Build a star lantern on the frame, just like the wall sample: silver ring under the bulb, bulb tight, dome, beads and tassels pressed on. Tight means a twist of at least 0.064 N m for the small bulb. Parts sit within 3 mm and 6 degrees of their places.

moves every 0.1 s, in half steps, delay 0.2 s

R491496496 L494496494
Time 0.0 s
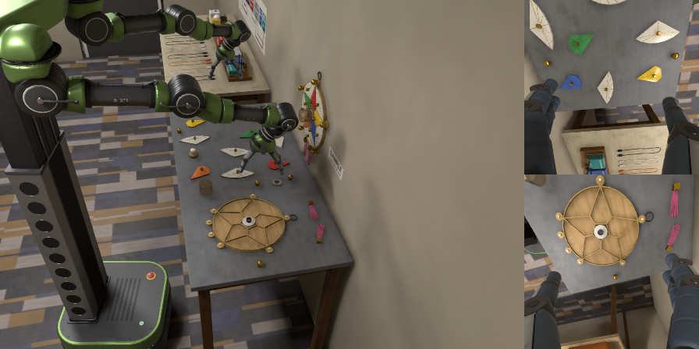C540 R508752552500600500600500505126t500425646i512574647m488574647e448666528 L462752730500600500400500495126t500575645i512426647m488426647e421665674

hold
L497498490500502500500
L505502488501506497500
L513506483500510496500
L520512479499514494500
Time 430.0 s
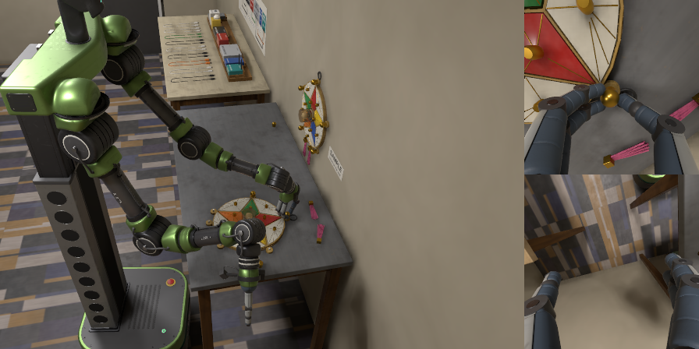C540 R501787439499600500495500600126t500425646i512574647m488574647e423764480 L537821567501600500574499568014t500516645i512484646m488486646e443745581

hold
L497500502
L497504502
L497508502
L497510502
L497510502
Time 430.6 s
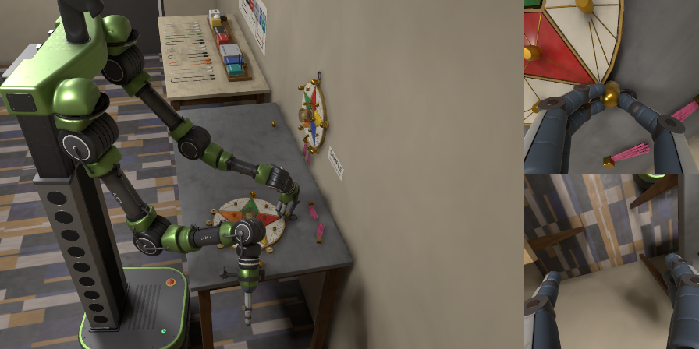C540 R500787439499600500495500600126t500425646i512574647m488574647e423764480 L537821567501600500574499568014t500516645i512484646m488486646e443745581

hold
hold
hold
hold
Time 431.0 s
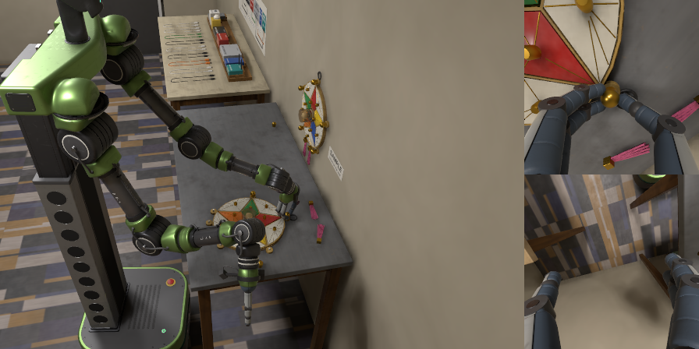C540 R500787439500600500495500600126t500425646i512574647m488574647e423764480 L537822567501600500574499568014t500516645i512484645m488486645e444745580

hold
hold
hold
L497508502
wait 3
L498506504
L498502504
L498500504
L497498502
hold
L497496502500500500500
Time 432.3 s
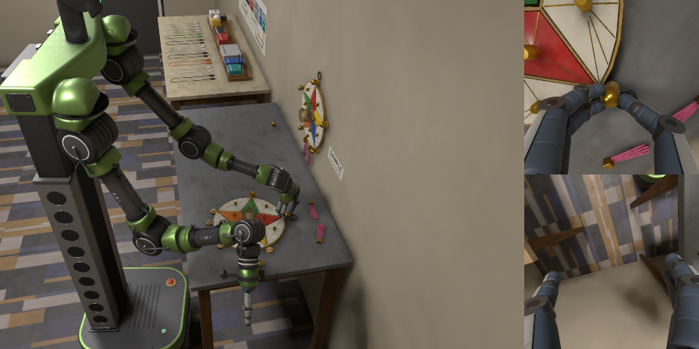C540 R500787439499600500495500600126t500425646i512574647m488574647e423764480 L537822567501600500574500568014t500516645i512484646m488486646e444745580

hold
hold
hold
L497496502
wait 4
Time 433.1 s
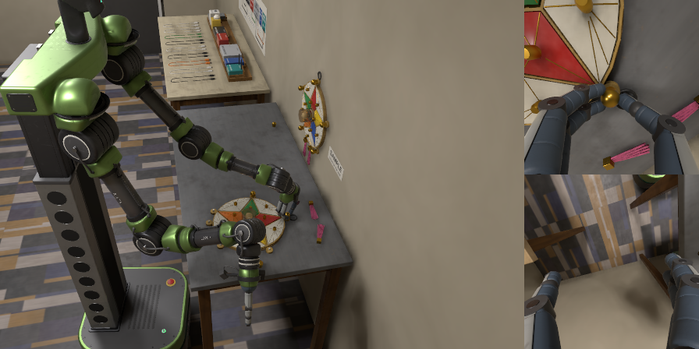C540 R501787439499600500495500600126t500425646i512574647m488574647e423764480 L537821567501600500574500568017t500518645i512483646m488485646e444745581

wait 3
Lt500493498i500505499m500505499
Lt500501500i500501500m500501500
Lt500502500i500499500m500499500
L497496502t500503500i500497500m500497500
L497488502t500503500i500496500m500496500
L497478502t500499500i500500499m500500499
L498468501t500507500i500492500m500491500
L498462501t500510500i500490500m500488500
L500470500i500490501
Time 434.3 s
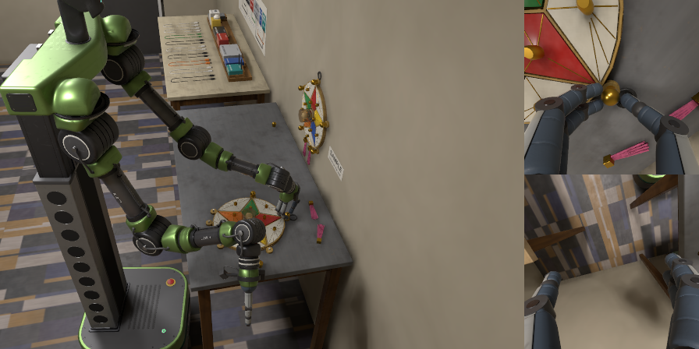C540 R501787439499600500495500600126t500425646i512574647m488574647e423764480 L537819567501600500574500568021t500520645i512481646m488483646e443746581

L498482501t500507500
hold
hold
Li500499500
